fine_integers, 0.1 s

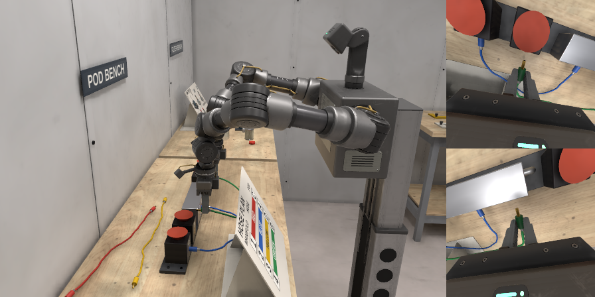R 541 -67 127, 0 0 -100, -6 -100 0, 13. L 550 217 130, 0 0 -100, 2 -100 0, 13. Base. Camera 429 1339 733, 5 -94 -33, -100 -6 0
54112,-6691,12716,31379,-972,-45,1333,54979,21697,13037,31413,289,-19,1334,0,0,0

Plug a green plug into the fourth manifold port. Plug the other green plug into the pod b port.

54205,-6393,10524,31386,-706,14,36,55025,21795,10794,31411,35,110,31,5,0,-1
